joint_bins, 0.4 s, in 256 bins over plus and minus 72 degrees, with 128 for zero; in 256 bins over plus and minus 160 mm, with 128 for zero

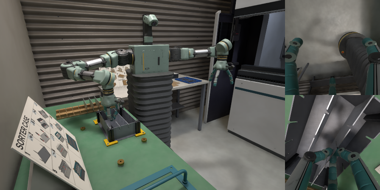R joints 66 73 -76 123 -131 102 -82, 367 -355 66, -1 3 -100, 18 -98 -4, 0, tips 0 -8 147, 5 4 146, -5 4 146. L joints 97 80 -85 124 -125 123 -57, 350 399 202, 0 0 -100, 50 -86 0, 142, tips 0 82 147, 71 -41 147, -71 -41 147. Torso joints 404. Base. Camera 1192 -424 472, -91 28 -32, 31 95 -3

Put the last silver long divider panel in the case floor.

127 128 128 127 128 127 128 0 128 114 136 141 137 139 115 137 138 128 128 128 128 128 128 128 255 128 128 128 128 128 128 128 128 128 128 128 128 128
